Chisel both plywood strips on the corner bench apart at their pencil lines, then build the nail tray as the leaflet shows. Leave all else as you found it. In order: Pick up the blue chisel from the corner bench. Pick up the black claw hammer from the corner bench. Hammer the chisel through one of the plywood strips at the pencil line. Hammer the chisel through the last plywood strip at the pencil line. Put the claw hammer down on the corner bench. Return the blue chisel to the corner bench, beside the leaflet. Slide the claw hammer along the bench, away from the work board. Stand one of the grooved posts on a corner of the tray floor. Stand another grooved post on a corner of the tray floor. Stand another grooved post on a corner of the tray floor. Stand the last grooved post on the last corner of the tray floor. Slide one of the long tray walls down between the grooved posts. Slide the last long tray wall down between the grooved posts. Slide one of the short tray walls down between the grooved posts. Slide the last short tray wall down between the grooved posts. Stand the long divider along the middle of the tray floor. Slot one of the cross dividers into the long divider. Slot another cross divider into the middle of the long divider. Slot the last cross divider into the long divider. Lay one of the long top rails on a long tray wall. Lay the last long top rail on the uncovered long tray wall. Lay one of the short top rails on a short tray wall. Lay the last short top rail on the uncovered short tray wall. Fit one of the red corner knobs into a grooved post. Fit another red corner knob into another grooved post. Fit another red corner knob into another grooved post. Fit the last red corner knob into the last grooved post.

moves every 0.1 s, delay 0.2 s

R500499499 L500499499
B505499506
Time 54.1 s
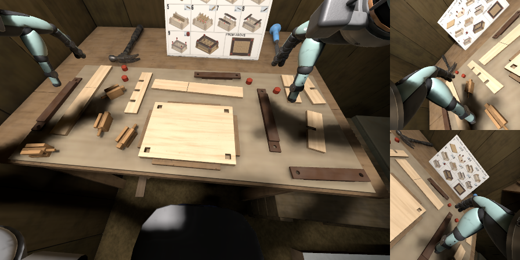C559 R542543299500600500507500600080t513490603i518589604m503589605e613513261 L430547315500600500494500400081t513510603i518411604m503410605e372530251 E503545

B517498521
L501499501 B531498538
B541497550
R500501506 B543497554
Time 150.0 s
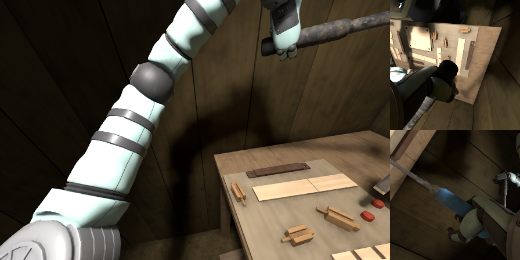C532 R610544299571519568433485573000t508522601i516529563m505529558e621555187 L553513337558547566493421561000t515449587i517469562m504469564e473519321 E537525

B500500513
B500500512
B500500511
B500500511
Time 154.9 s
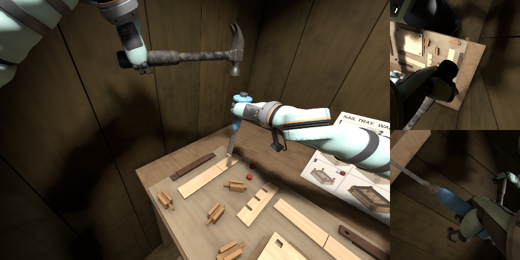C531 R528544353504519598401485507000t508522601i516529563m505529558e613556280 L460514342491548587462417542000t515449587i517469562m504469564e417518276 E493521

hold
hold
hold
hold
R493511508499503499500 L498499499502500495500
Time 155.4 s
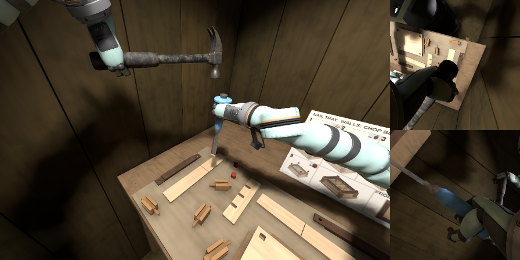C531 R523544354500519598401485503000t508522601i516529563m505529558e611556285 L455514341488548587460417540000t515449587i517469562m504469564e415518273 E491521

R487524518499506498500 L496503501504501493500
R484531523499507498500 L492510506505502491500
R483533524499507498500 L490515510507503489500
R485532520499506498500 L489516511508504488500
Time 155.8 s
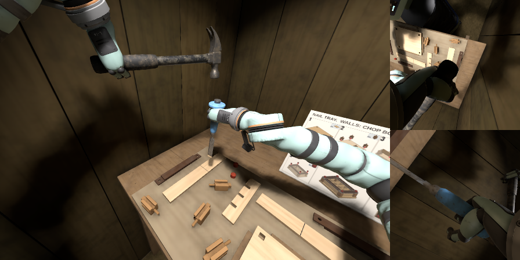C530 R519554362507520598401487510000t508522601i516529563m505529558e604564291 L454517343491545589458418538000t515449587i517469562m504469564e411522274 E491521

R489530513499505499500 L490515509508504488500
R494526505500503500500 L493510505507503490500
R499520499 L496504501504502492500
R501512497 L499500499502501494500
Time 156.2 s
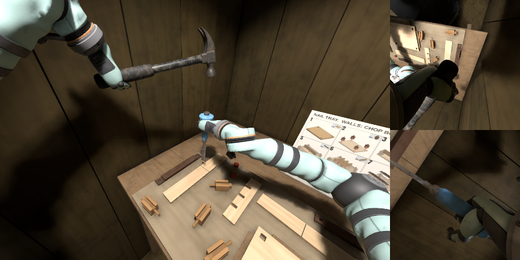C531 R515569368515521597402489517000t508522601i516529563m505529558e597574294 L450525348500536593450419532000t515449587i517469562m504469564e404534275 E491521

R501505498
R500503499
R499503499
R499503498
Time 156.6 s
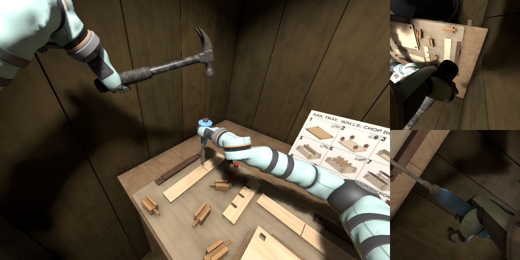C531 R514572369515521597402489517000t508522601i516529563m505529558e597577293 L450525348501536593450420531000t515449587i517469562m504469564e403536275 E491521

R500503498
hold
hold
hold
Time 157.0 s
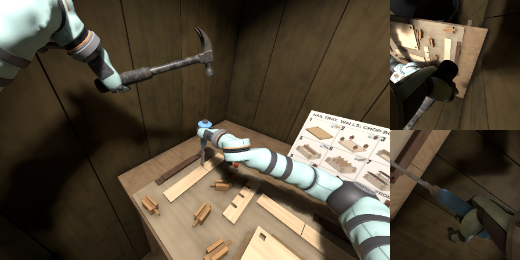C530 R514573369515521597402489517000t508522601i516529563m505529558e597578294 L450525349501536593450420531000t515449587i517469562m504469564e403536276 E491521

R501499500 L500499504500499494500
R501495499 L499500508500499493500
R500493499501502500500 L499499505
R500491498502503501500 L499497499501500495500
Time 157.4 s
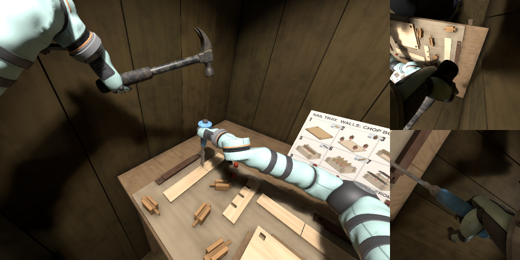C531 R515573369515522596402489518000t508522601i516529563m505529558e596577293 L450526351501536593447421532000t515449587i517469562m504469564e404536276 E491521

R500494497502503500500 L500496496
R499498496
R499501497
R500503499
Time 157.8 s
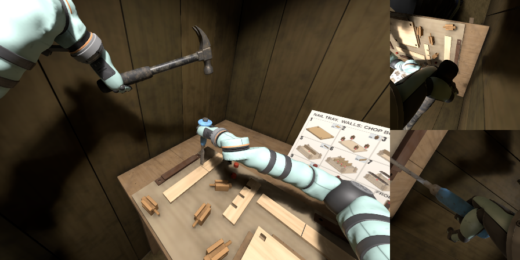C531 R515572368518520596403489521000t508522601i516529563m505529558e595579294 L450526351502536593447421531000t515449587i517469562m504469564e404537276 E491521

R500504499
R500503498
hold
hold
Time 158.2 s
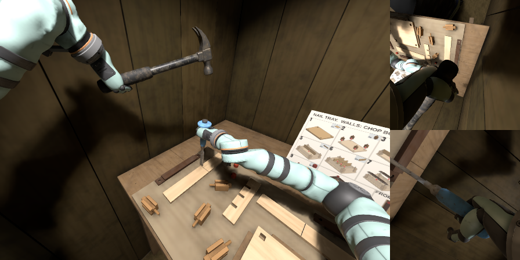C530 R514573369518520596403488521000t508522601i516529563m505529558e595580294 L450526351502536593447421531000t515449587i517469562m504469564e404537276 E491521

hold
R501499500 L500497495
R501495500 L500496490501501496500
R501493499 L500495491
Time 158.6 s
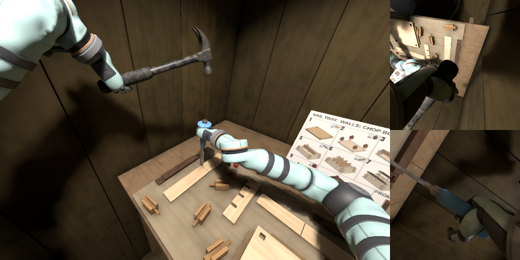C530 R514573369518521596403488521000t508522601i516529563m504529558e595579294 L449526351502536593447421531000t515449587i517469562m504469564e404537276 E491521

R502491498
R502494498
R500499498501500500500 L500497497
R500502498
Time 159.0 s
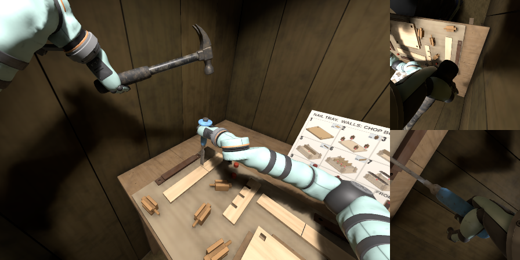C531 R515571369518520596403488521000t508522601i516529563m505529558e596578294 L449526349503536593447421531000t515449587i517469562m504469564e402537275 E491521

R500503498
R500503498
R500503498
hold
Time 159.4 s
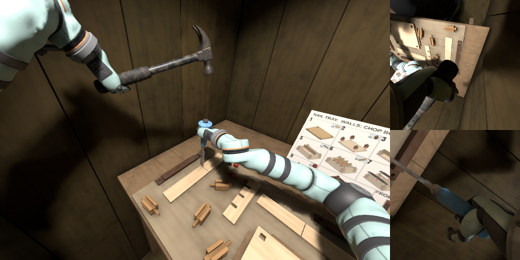C531 R515573369518519596403488521000t508522601i516529563m505529558e595580293 L449526349502536593447421531000t515449587i517469562m504469564e402537275 E491521

hold
hold
L500497497501499495500
L500508493501499499500
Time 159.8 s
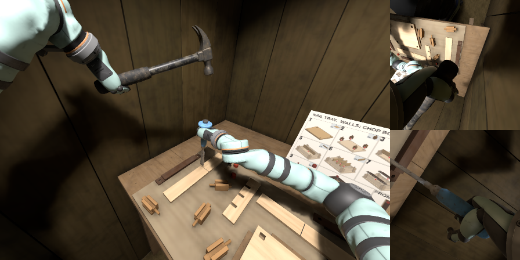C530 R515573369518520596403488521000t508522601i516529563m504529558e595580294 L449526349503536593447421531000t515449587i517469562m504469564e402537275 E491521

R500502499 L503568495497499520500
R500502499501500499500 L506609498494500534500
L502520500499501504500
L497408499505500468500t502485487
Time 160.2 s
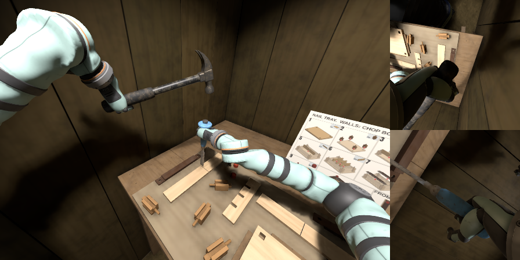C530 R515573369518520596403488521000t508522601i516529563m504529558e595580294 L450552348491537592471410533000t515449587i517469562m504469562e400547277 E491521

L495409495504500468500t501485487
L498471494502501487500
L504563499497501518500t501485486
L507611503494500536500t501484485e502543511
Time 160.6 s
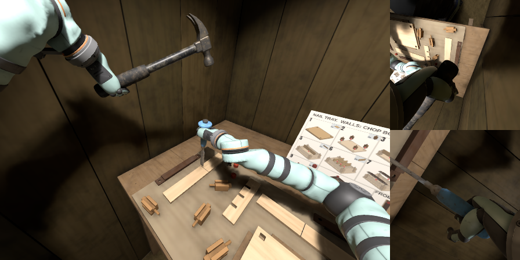C530 R515573369518520596403489521000t508522601i516529563m504530558e595580294 L449528347502535594447421530000t514448586i517469562m504469562e400538275 E491521

L502520502498500505500t501484485
L496408499504499468500
L495407494505499468500
L498470492502500487500t503484486
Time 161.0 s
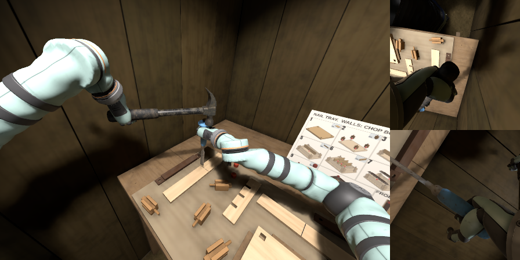C531 R515573369518521596403488521000t508522601i516529563m504530557e595579293 L449535348498536593455416532000t513448585i516469562m504468563e401540274 E491521

L503563499497501518500t502484485
L507611504494500536500t501484484
L502521502499500505500
L496407498505500468500e501473495
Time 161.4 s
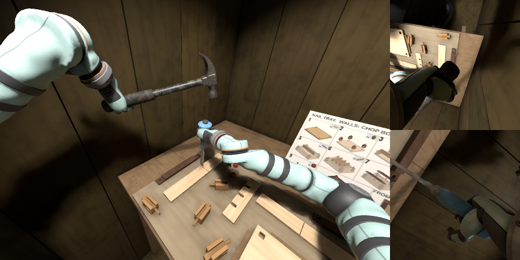C530 R515573369518520596403489521000t508522601i516529563m504530557e595580294 L450554348491538592472410534000t513448585i517469562m504469562e400546276 E491521

Re500500500 L495407494504500468500
L499471493501500487500
L503563499497500518500t500484484
L506611503494500536500t500483483
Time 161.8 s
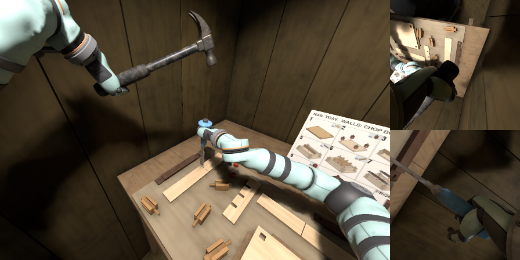C530 R515573369518520596403489521000t508522601i516529563m504530557e596579294 L449527347501535594447421530000t513448585i517469562m504469562e401538275 E491521

L502521502498500506500
L497407498505500467500
L495407493505500468500t503484485
L497458492503501483500
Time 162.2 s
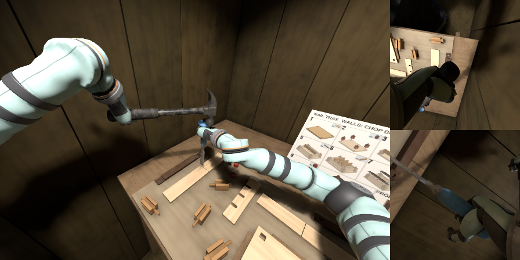C531 R515573369518520596403489521000t508522601i516529563m504530557e595579293 L450535348497536593455416531000t512448584i516469562m503467563e400540274 E491521

hold
L500498502500500497500t503484484
hold
Lt502484484
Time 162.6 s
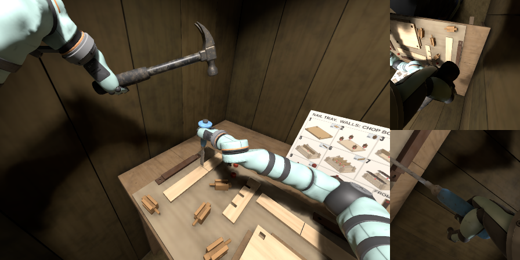C531 R515573369518520596403489521000t508522601i516529563m504530557e596579294 L449526347502534594446421530000t513448584i517469562m504468563e401537274 E491521

hold
hold
hold
hold
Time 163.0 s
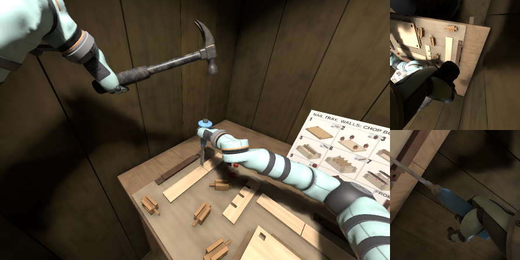C530 R515573369518520596403489521000t508522601i516529563m504530557e596579294 L449525347502534594446421530000t512448584i517469562m504468562e401537274 E491521

L497496502500495497500
L495506505500491501500
L500567504497494521500
L505610501495498535500e500545511
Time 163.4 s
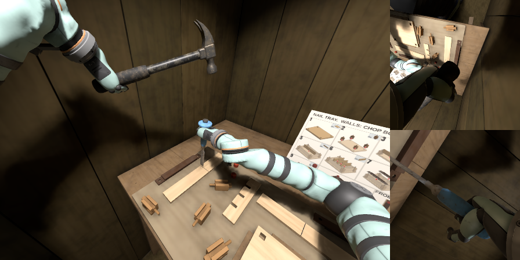C530 R515573369518520596403489521000t508522601i516529563m504530557e596579294 L448527349495534594447419526000t512448584i517469562m504468562e401536274 E491521

L502521499499500505500
L497408498503500468500
L496409495503500469500t502483483
L499472493502501487500t501483483
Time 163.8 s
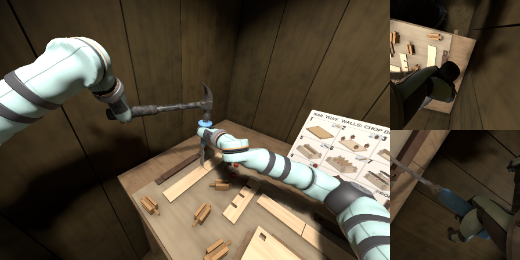C531 R515573369518520596403489521000t508522601i516529563m504530557e596579293 L447528349491535593449418526000t513448584i517469562m504468562e402538274 E491521

L503565499498501518500
L505613503495500536500
L501522502499500506500
L497407498504500468500t503484484
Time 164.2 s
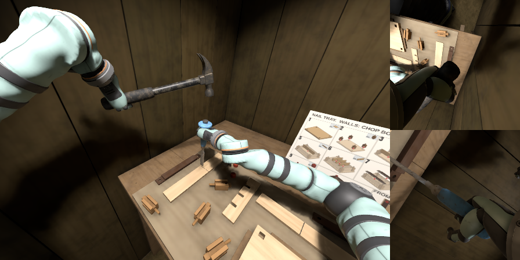C530 R515573369518519596403489521000t508522601i516529563m504530557e596579294 L448551350483534592470409528000t512448584i517469562m504469562e401545277 E491521

L496408494504501468500
L499459492
L499493497501501494500
Lt502483483
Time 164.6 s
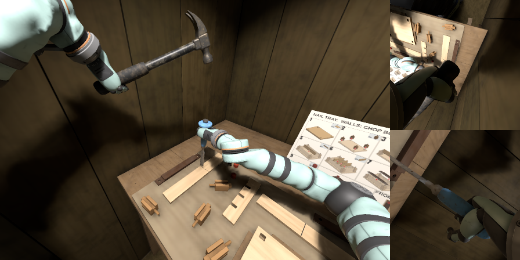C530 R515573369518520596403489521000t508522601i516529563m504530557e596579294 L447524349494534594444421525000t513448584i517469562m504469562e401535275 E491521

Lt502483483
hold
hold
hold
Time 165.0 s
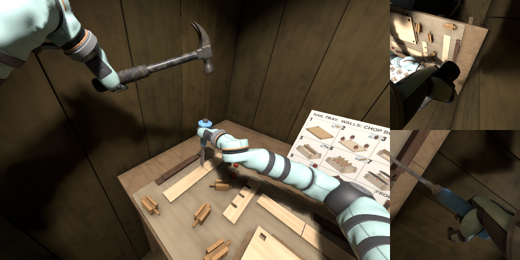C531 R515573369518520596403489521000t508522601i516529563m504530557e596579293 L447525349494534594445421526000t512448584i517469562m504468562e402535274 E491521

hold
hold
L500497501
L501509502500500500500
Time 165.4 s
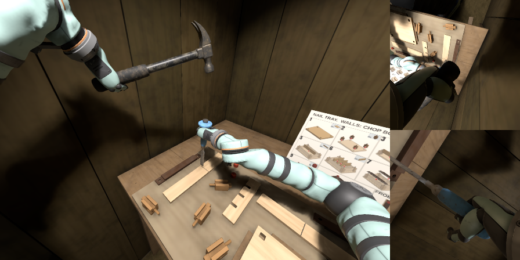C531 R515573369518520596403489521000t508522601i516529563m504530557e596579294 L447525349494534594445421525000t512448584i517469562m504468562e402535274 E491521

L504569501497500521500
L506611500495500535500e498547510
L501520500499500504500t503483484e501513504
L497407499503500467500t503483483e505471496
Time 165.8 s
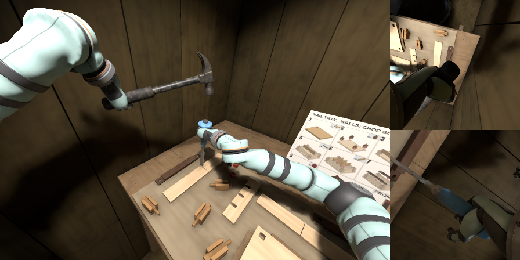C530 R515573369518520596403489521000t508522601i516529563m504529557e596579294 L448551350483534593471409528000t512448584i517469562m504468562e401546277 E491521

L495409495503500468500e506468496
L499473493502500487500t502483483
L503565498498501519500
L505613502495500537500
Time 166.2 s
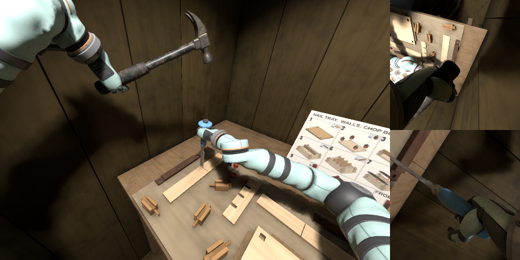C530 R515574369518520596403489521000t508522601i516529563m504530557e596580294 L447527350493535594445420526000t512448584i517469562m504469562e402537276 E491521

L501521502499500506500
L497407499503500468500t503483484
L496408494503500468500t503483483
L499472493502501487500
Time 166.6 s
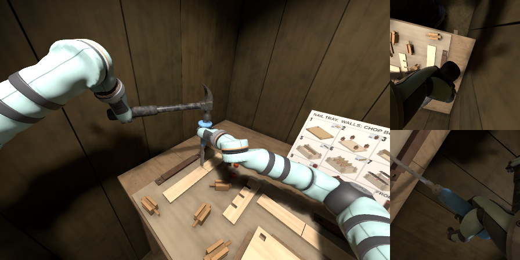C531 R515574369518520596403489521000t508522601i516529563m504530557e596579293 L447534350489535593454415527000t512448584i517468562m503467563e402538274 E491521

L502565499498501519500t501483483
L505613503496500536500t501483483
L501521502499500505500e500512503
L497407498503500468500e505471496
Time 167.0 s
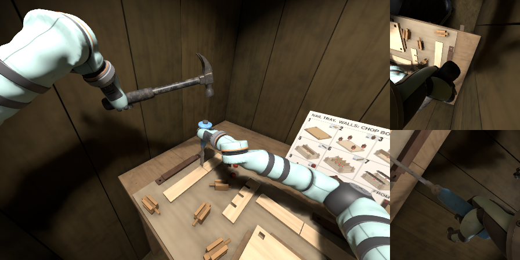C530 R515574370518519596403489521000t508522601i516529563m504530557e596580294 L448551351483534593470409528000t512448584i517468562m504468562e401546277 E491521

L496408493503500469500t503483484e506470496
L500472493502501487500e500496499
L503565499498501519500t502483483
L505612503496500537500
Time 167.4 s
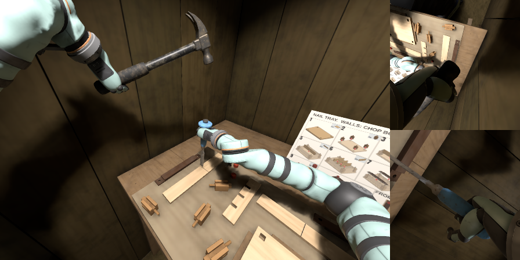C530 R515573369518520596403489521000t508522601i516529563m504530557e596579295 L447526349494535594445420526000t512448585i517469562m504469562e402536276 E491521

L501522502499500505500t501483482
L497408498503500467500
L496407493503500468500t503484483
L499471493502500487500
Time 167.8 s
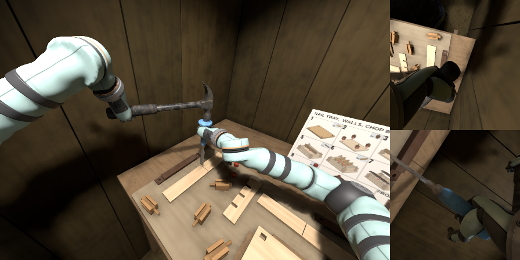C531 R515573368518520596403489521000t508522601i516529562m504529557e596578293 L448533350490535593454415527000t511448584i517468562m503467563e402538274 E491521

L502565499498501519500
L505613503495500537500
L501521502499500505500
L497407498503500467500
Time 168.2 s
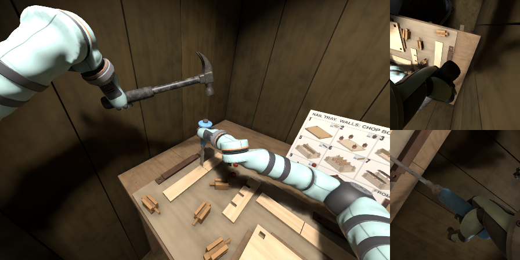C531 R515573369518520596403489521000t508522601i516529563m504529557e596579294 L448552350483534592471409529000t513448584i517469562m504469562e401544276 E491521

L496408493503500469500
L499471492502501488500t504485484
L503565499498501519500t503484484e496534507
L505613504496500536500
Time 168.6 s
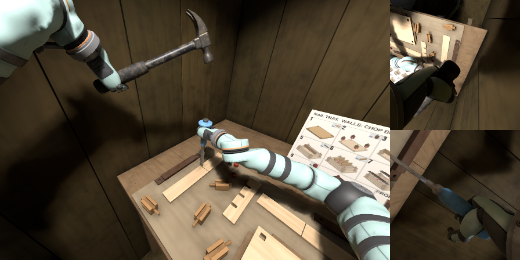C530 R515573369518519596403489521000t508522601i516529563m504530557e596579295 L447530350492535593450417526000t512448584i517469562m504468562e402535275 E491521

L501521503499500505500t502484483
L497407498503500467500
Rt495501499m501503497 L496408493503500468500
L499472492502501488500
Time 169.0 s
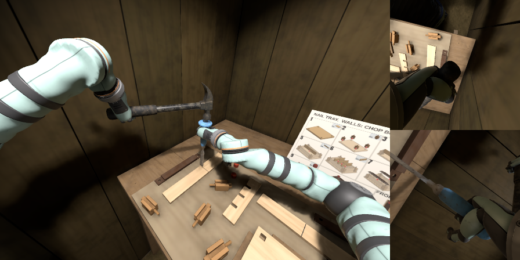C531 R515573369518520596403489521000t508522601i516529562m504529557e596579293 L447534350490535593454415527000t512448584i517469562m503468562e402538274 E491521

L503565499498501519500t504484484
Rm501504498 L505613503496500536500
L501522502499500505500
L497407498503500468500t503484483
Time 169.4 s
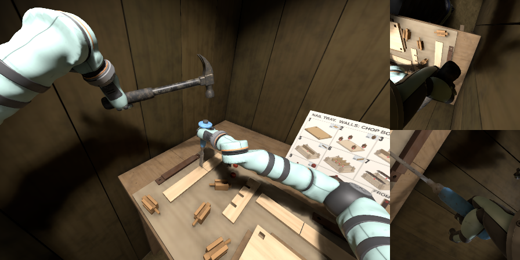C530 R515574370518520596403489521000t503523600i516529562m505530557e596579294 L448551351483534593470409528000t513448584i517469562m504469562e401545277 E491521

L496407492503500469500
L499470491502500487500t503484483
L503564498498501518500
L506613503495501536500e499548511
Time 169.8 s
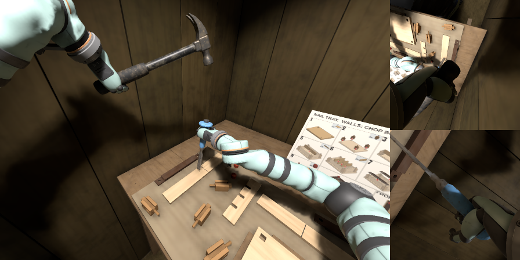C530 R515574369518519596403489521000t503523600i516530562m505530557e596580295 L447530350491534594450417526000t513448583i517469562m504469562e402536275 E491521

L501522503499500505500
L497408499504500468500t502484483
L496407491503500469500
L499470489502500487500
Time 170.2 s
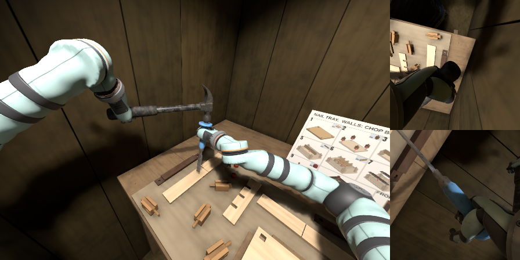C531 R515575368518520596403489521000t503523600i516530562m505530558e596580292 L447529350491535593449418526000t512448583i517469562m504468562e402539274 E491521

L503564497498501519500
L505613503495501536500
L501523504499500505500t504484484
L497408500503500467500
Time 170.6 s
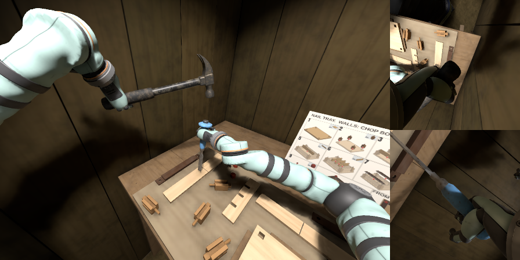C530 R515575369518520596403489521000t503523600i516530562m505530558e595580293 L448553350484534592471409529000t513448583i517469562m504469562e401545276 E491521

Rt496501499i500501499m498502496 L496407492503500468500t504484483
Rm498502495 L498470489502500487500
Ri501502498m497502494 L502564496498500519500t502484483e496533507
L506613503496500537500t501484483
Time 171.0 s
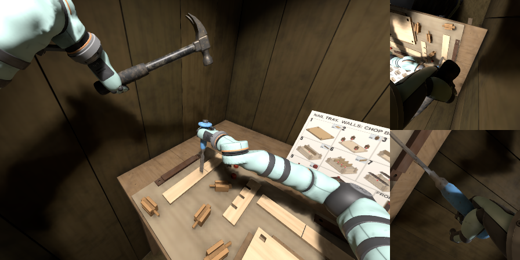C530 R515574369518519596403489521000t500523599i516530562m504530557e596580295 L447530350491534594449418526000t513448583i517469562m504468562e402536275 E491521

Rm500503496 L502523505499500506500
Ri500502498m502503497 L496407500503500467500t503485484
L496406491503501468500
L499470488502501487500
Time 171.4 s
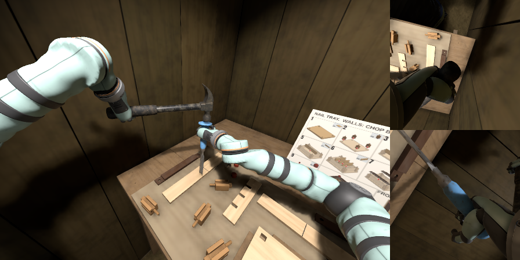C531 R515574368518520596403489521000t499524599i517531561m503529556e596579291 L447534350489535593454415527000t512448583i517469562m503468562e402538273 E491521

Rt497501499m501504498 L503565496498500519500t503484483
Ri500502498m501504499 L505613504495500536500
Rm501505500 L501523505498500506500
L497408499503500468500
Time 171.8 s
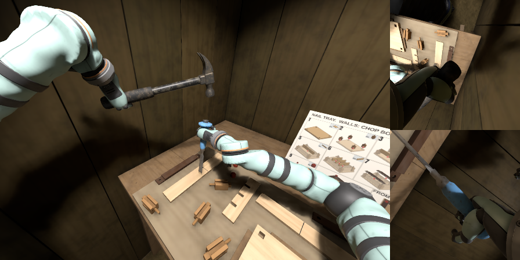C530 R515574369519519596403489521000t497524598i517532562m505530557e596580294 L448551350483534593470409528000t513448583i517469562m504469562e401545277 E491521

Ri501502498m499503498 L496407491504500468500
Rm499502496 L499470489503501487500
L503565497498501519500
L505614503495500536500t502484483e500548512
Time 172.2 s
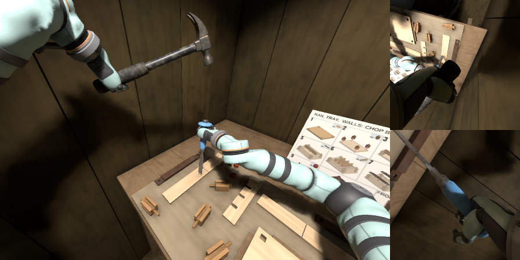C530 R515573369518519596403489521000t496525598i518533562m505531558e596580295 L447530350492534594450417526000t513448583i517469562m504469562e402535275 E491521

L501523504498500505500
L497408500503500468500
L496407492504500469500t504484484
L499458488503501483500
